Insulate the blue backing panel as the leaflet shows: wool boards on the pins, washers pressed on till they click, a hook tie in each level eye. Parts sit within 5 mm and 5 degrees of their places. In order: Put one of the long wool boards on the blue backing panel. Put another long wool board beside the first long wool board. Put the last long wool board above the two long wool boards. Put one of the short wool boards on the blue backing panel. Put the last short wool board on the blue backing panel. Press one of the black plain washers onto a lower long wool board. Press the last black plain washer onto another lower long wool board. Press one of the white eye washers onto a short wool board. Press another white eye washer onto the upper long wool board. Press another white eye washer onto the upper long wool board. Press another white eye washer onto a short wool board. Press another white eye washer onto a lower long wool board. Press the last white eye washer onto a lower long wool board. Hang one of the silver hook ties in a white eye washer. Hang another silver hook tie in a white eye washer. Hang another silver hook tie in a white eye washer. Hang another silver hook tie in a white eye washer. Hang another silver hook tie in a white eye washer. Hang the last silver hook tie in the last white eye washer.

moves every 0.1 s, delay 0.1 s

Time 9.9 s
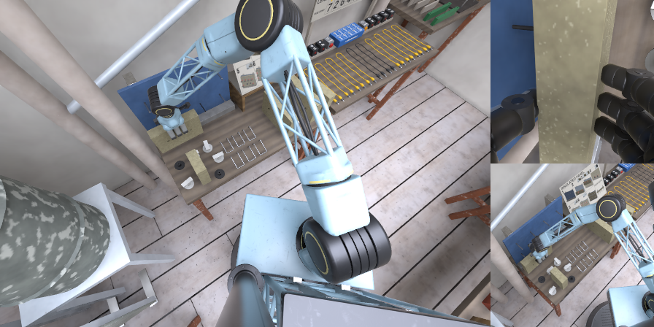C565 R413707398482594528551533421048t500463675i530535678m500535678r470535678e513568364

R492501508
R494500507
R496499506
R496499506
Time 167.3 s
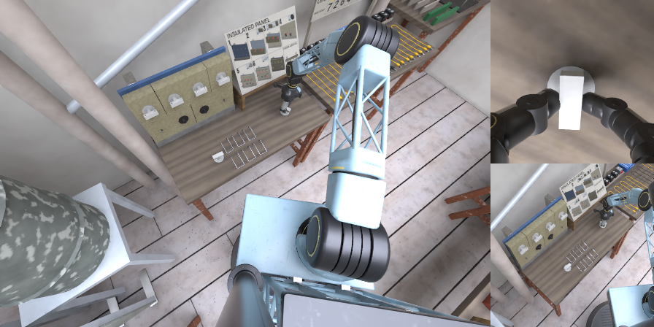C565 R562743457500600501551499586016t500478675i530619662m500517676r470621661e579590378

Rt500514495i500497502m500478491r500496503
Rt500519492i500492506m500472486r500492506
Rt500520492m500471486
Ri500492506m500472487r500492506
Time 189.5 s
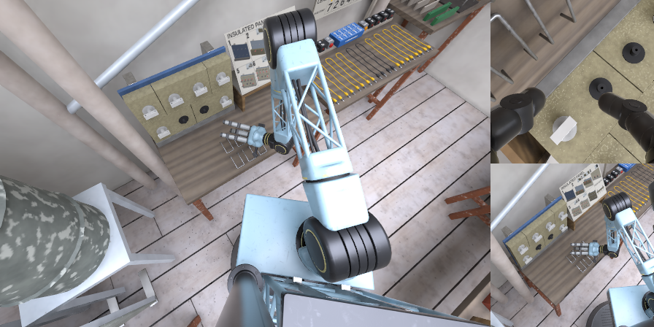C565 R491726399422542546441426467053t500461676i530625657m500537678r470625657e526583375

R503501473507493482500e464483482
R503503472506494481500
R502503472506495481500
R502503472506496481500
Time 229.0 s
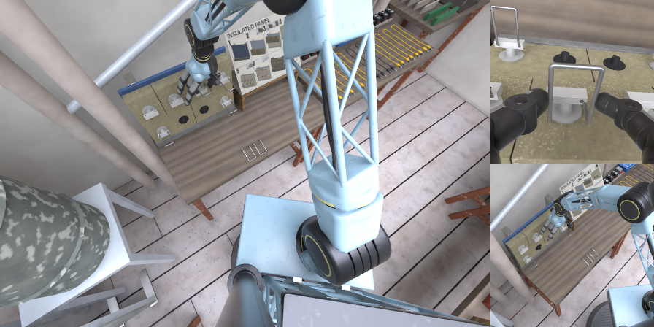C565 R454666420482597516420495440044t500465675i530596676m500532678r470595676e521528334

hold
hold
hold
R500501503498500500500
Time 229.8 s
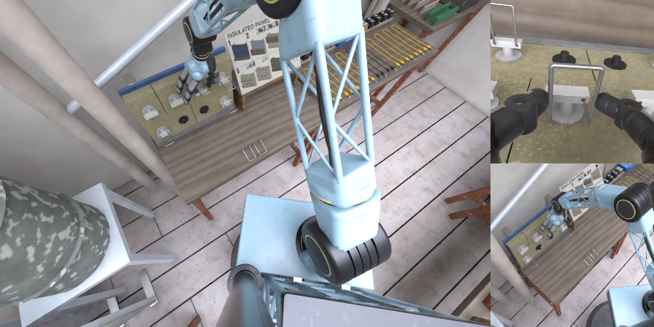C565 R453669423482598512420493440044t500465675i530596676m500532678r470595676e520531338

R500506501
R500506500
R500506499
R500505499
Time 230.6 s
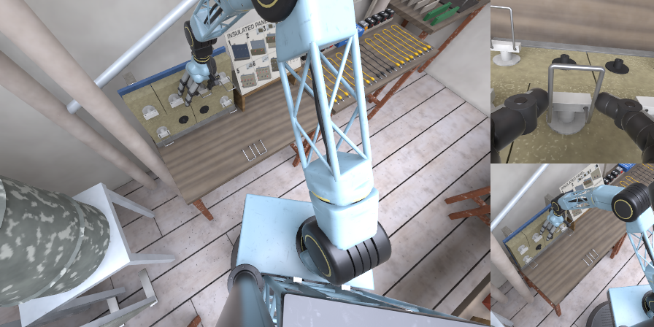C565 R453672423483598512420493440044t500465675i530596676m500532678r470595676e519534341

hold
R500503500
R501507499499500500500
R501509499
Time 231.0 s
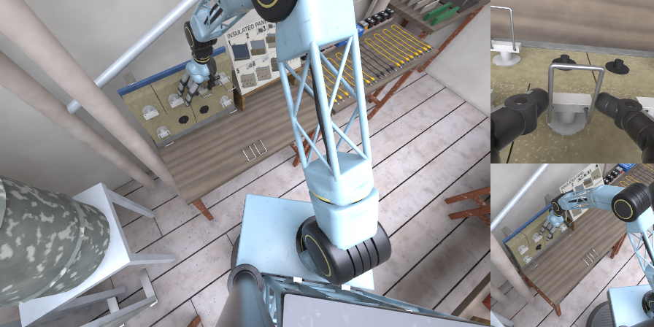C565 R453673423483598512420493440044t500465675i530596676m500532678r470595676e519534341

R500508500499500499500
R500507500499500499500
R500507500499500499500t500506499i500499501m500490498
R501505500t500502500i500499500m500497500
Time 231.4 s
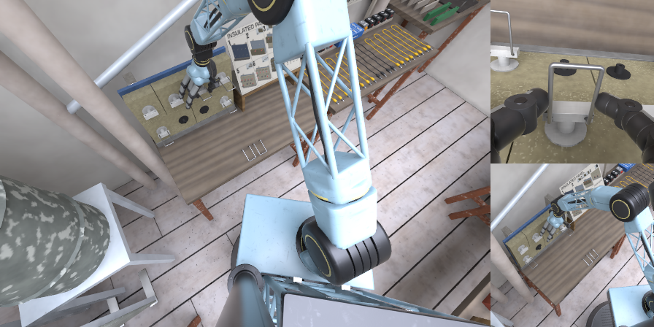C565 R453676423484598510420493441044t500465675i530596676m500532678r470595676e518536343

Rt500499500i500500499m500501500
Ri500501500
R500500500t500499500
Rt500499500m500500499
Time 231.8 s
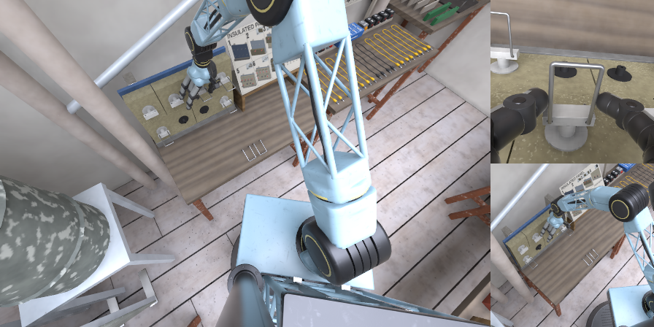C565 R453677423484598510420493441047t500464676i530596675m500534678r470595676e517537343

Rt500497500i500499500m500503500
Rt500495500m500504500
Rt500496500i500501499r500502499
Ri500515492r500515492
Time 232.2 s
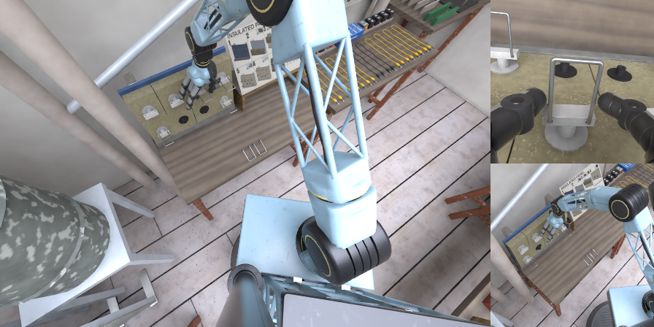C565 R453677423484598510420493441053t500461676i530596676m500537678r470595676e517537343

Ri500520488r500517491
Ri500519488r500516490
Ri500515489r500514490
Ri500510492r500512490
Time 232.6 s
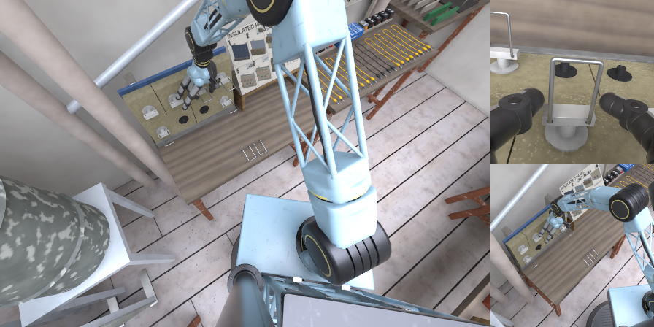C565 R453677423484598510420493441055t500460676i530615664m500538678r470612667e517537343

Ri500507494r500510492
Rr500506495
R503496496t500502500m500498500
R508489488t500505499i500498502m500493499r500498502
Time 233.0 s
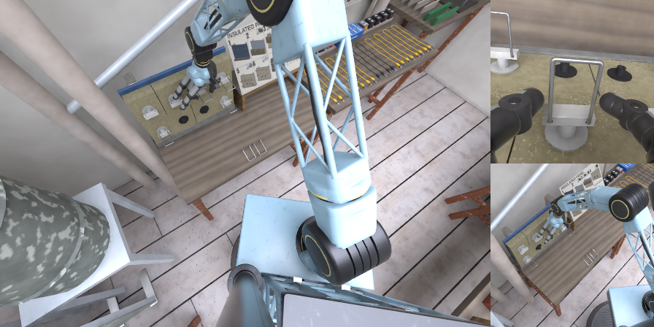C565 R453677423484598510420493441055t500460676i530624657m500538678r470624658e517537343

R514484481t500501500i500501500m500498500r500501500
R518486476501500501500m500501500
R522496473502500502500
R528508471503500502500
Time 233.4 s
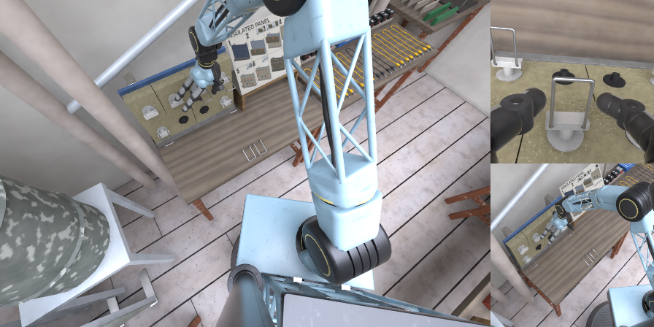C565 R459672415483598511420493441051t500462676i530625657m500536678r470624657e521530338

R533519469505500503500
R534527469506500504500
R534532471506500504500
R533535473506500504500
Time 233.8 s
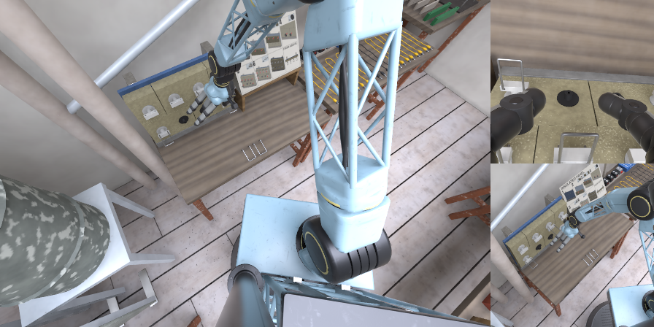C565 R472681403479596518420494440052t500461676i530625657m500537678r470624658e529524333

R532537474506500504500
R532538475507500504500
R531539476507500504500
R531540476507499504500e514521527
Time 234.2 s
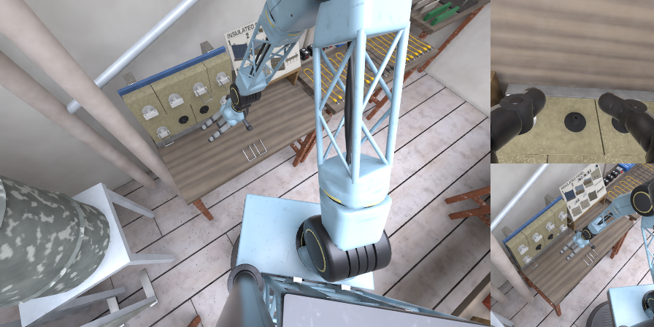C565 R484696393473592527420495440052t500461676i530625657m500537678r470624658e534526337

R531540477507499504500e515526531
R531540477506500504500e514531534
R530541477506500504500e513538537
R529542479507500504500e513545540
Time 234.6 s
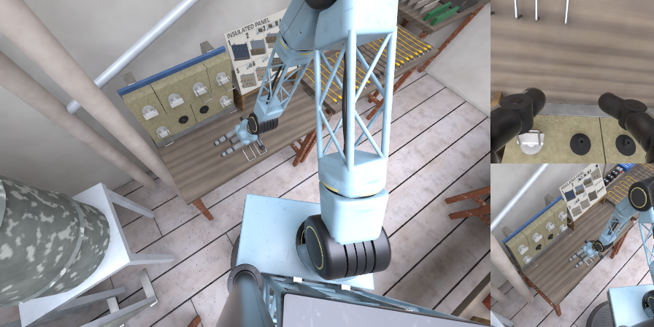C565 R497712384468588535421496439052t500461676i530625657m500537678r470624658e539536349

R527543481507500504500e513552541
R525543483506500503500
R519540487505500503500e503553533
R512532494504500502500
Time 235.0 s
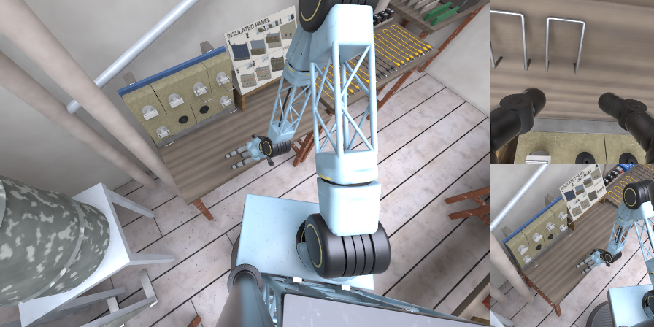C565 R507729377464583542421497438052t500461676i530625657m500537678r470624658e544555365

R505522499
R502511500
hold
hold
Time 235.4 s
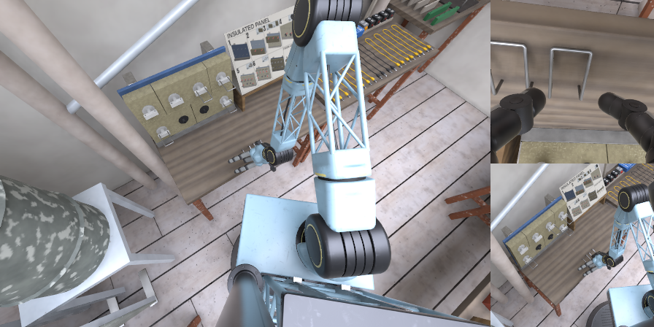C565 R509737376463581545421498438052t500461676i530625657m500537678r470624658e544568372

hold
R496505508
R493512514501500500500
R493517514
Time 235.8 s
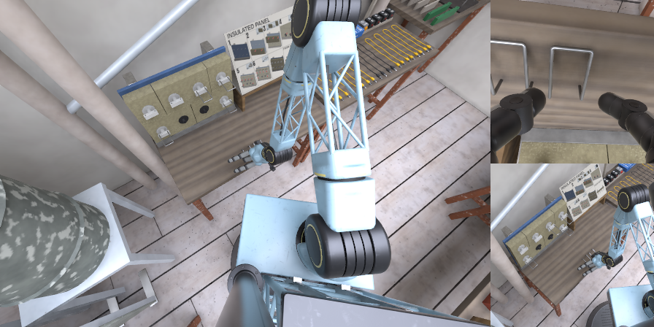C565 R508738378463581545421498438052t500461676i530625657m500537678r470624658e543568372

R495519509500501501500
R498517505
R499515502
R500509500
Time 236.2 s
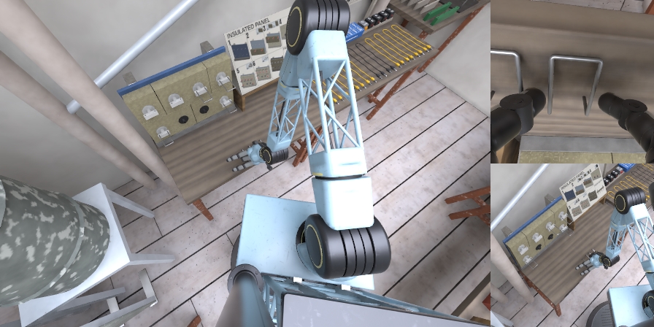C565 R506745381462581545421497439052t500461676i530625657m500537678r470624658e541576375

hold
hold
Rt500501500m500499500
Rt500505500m500496500
hold
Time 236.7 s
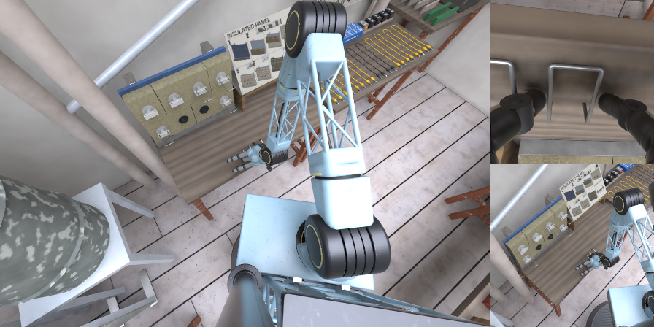C565 R506747381462581545421497439052t500461676i530625657m500537678r470624658e541578376

Rm500496500
Rt500499500m500500501
Rt500502499i500499501m500495499r500500499
Rt500506499i500496504m500490498r500497503
Rt500509498i500492507m500486496r500492506
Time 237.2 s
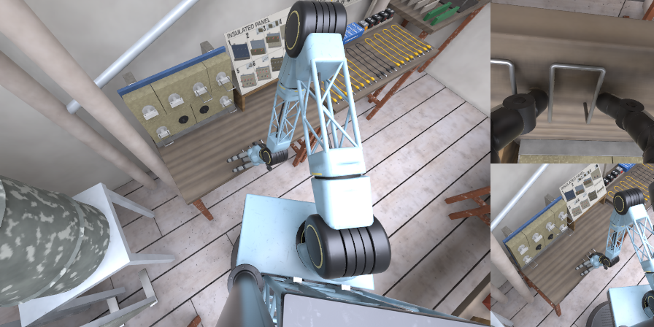C565 R506747381462581545421497439046t500464676i530624657m500534678r470622659e541578376

Ri500491507m500488497r500492507
Rt500509498i500492506m500487497r500492506
Ri500492506r500492505
Ri500492505r500492505
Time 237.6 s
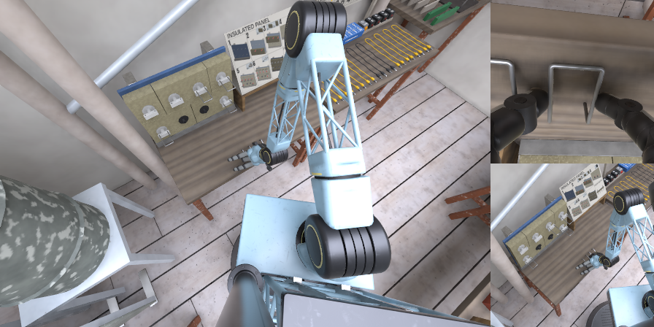C565 R506747381462581545421497439044t500465675i530614666m500532678r470613667e541578376

Ri500492505r500492505
Ri500493505r500492505
R500493500i500492505r500492504
R499481500e501479492
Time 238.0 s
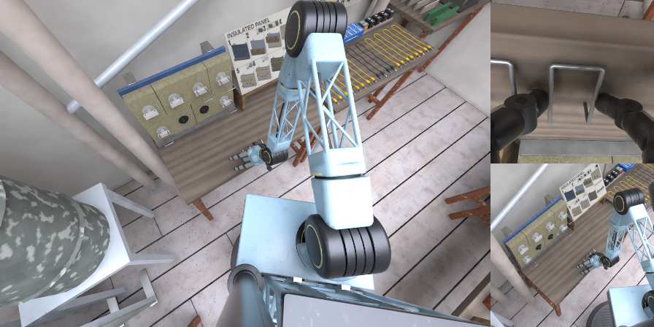C565 R506746381462581545421497439044t500465675i530609670m500532678r470603673e541578376

R494466501500500499500i500499501r500496502e498462484
R487456502498500498500i500499500r500495502e492447474
R478452506496500497500e486440466
R471452507495500497500i500500499e482441462
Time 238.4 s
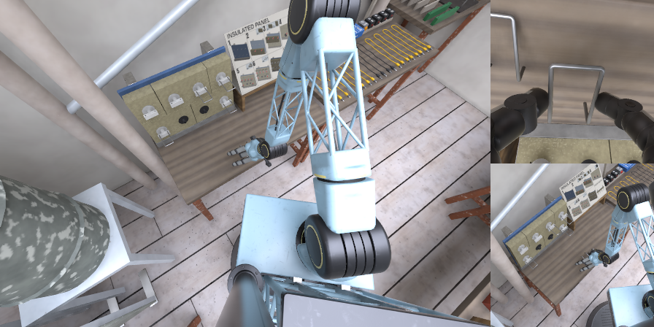C565 R503732382464582544421497439044t500465675i530603673m500532678r470596676e540565370

R466454508495500497500i500498501e480446460
R464456508495500497500i500496502e478451459
R462458509495499496500e478457458
R460458509495500496500
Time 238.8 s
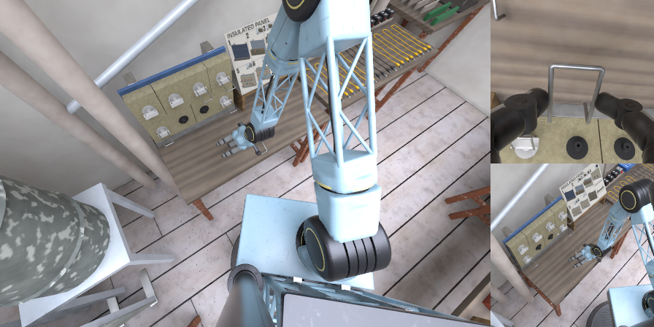C565 R490714385467586538421497439044t500465675i530600674m500532678r470594676e533543354

R459460509495500497500i500497501
R459461509495500497500
R459461510495500497500
R458461510495500497500i500498501
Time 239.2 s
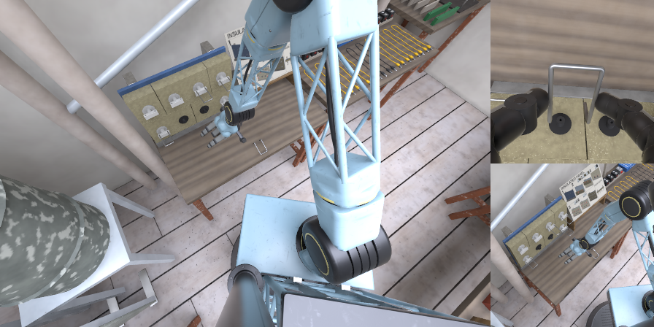C565 R473698388471590532421496439044t500465675i530596676m500532678r470594676e524529338

R459462510495500497500
R459462510495500497500
R458462511495500497500
R458463511495500496500
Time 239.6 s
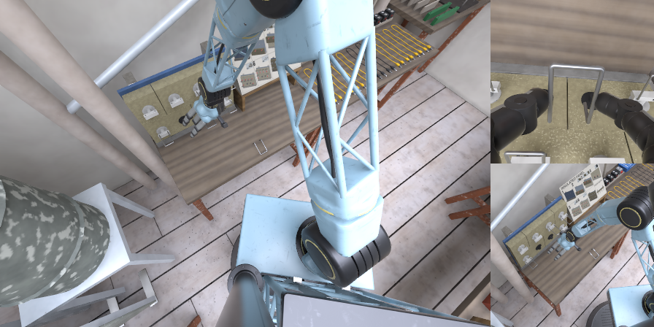C565 R456683392475593526421495439044t500465675i530595677m500532678r470594676e516523325

R457465513496500496500e476500483
R456467514496500497500e476504489
R458473515496500497500e478509497
R462481517496500498500e480513504
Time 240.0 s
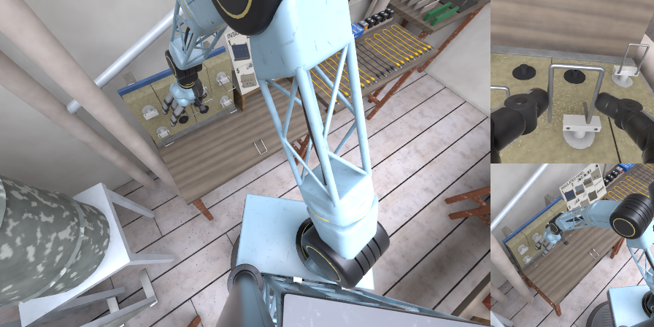C565 R439669397479596519420495440044t500465675i530594677m500532678r470594676e507522318

R470492517
R479501515499500500500
R490505510
R496503505
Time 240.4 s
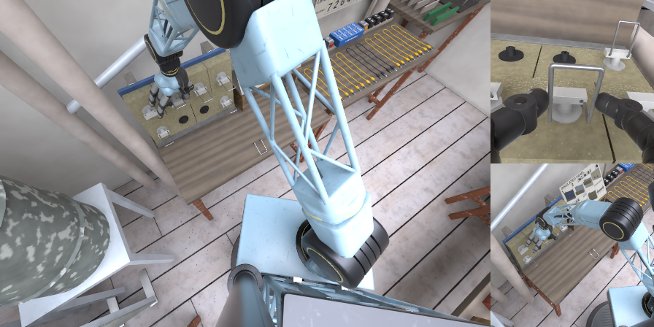C565 R428666403482597516420495440044t500465675i530594677m500532678r470594676e500528321

hold
hold
hold
R500503503499501499500
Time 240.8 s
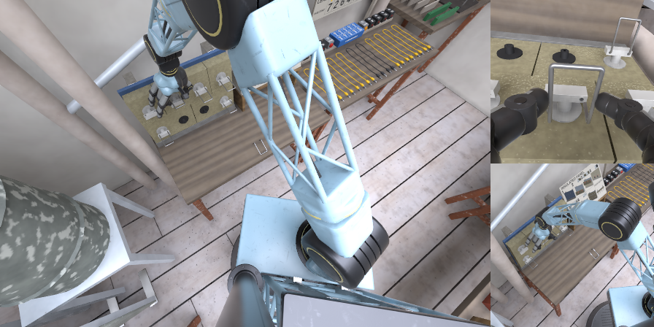C565 R427667404481597516420495440044t500465675i530594677m500532678r470594676e499529322

R500505505498501499500
R499507505
R500507503499500499500
R500506500
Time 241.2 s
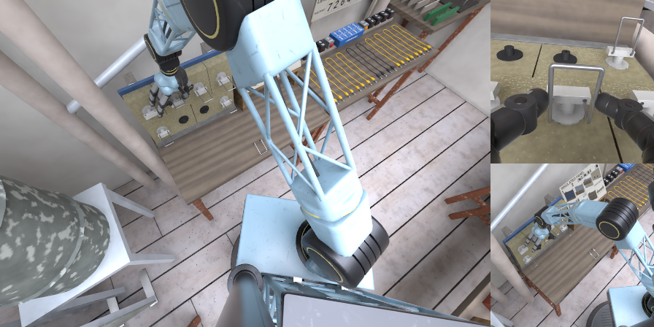C565 R427669406482597515420494441044t500465675i530594677m500532678r470594676e498531324

R500506500500500500500
R500505500
R501505500
hold
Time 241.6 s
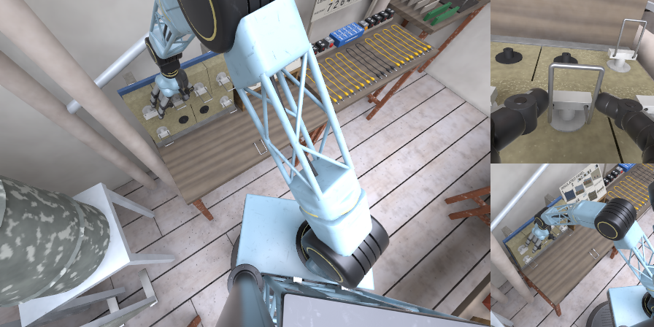C565 R427671406483597514420495441044t500465675i530594677m500532678r470594676e497533325

hold
R501500500
hold
hold
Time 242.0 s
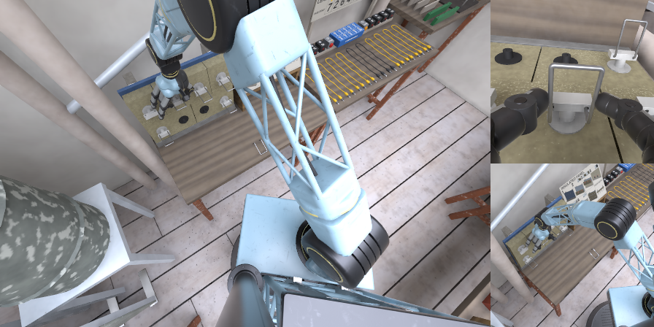C565 R427672406483597514420495441044t500465675i530594677m500533678r470594676e497533325

R500503500
R501506499
R501508500499500499500
R500508500
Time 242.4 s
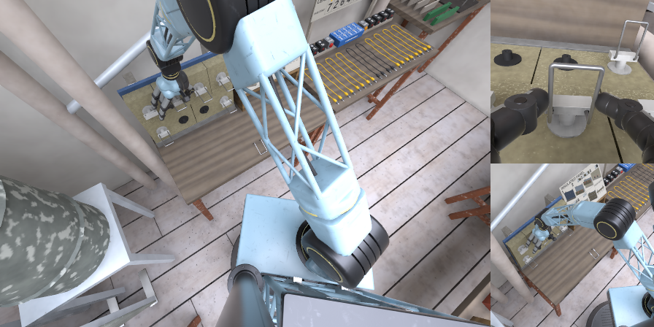C565 R427674406483597514420495441044t500465675i530594677m500533678r470594676e496533326

R500508500498500499500
R500508500t500506499m500490498
Rt500502500m500497500
R500502500t500499500m500501500
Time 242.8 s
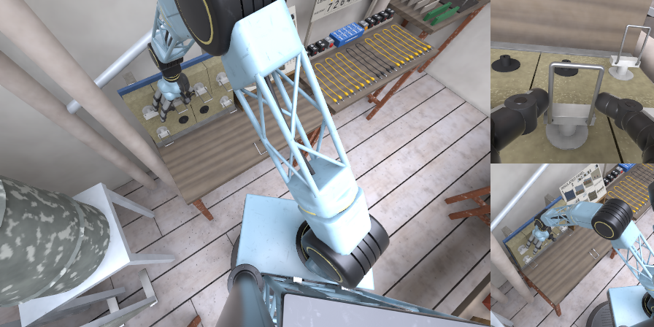C565 R427677406484598512420494441044t500465676i530594677m500533678r470594676e495536328

hold
Rt500499500
Rt500499500m500501500
Rt500497500m500503500
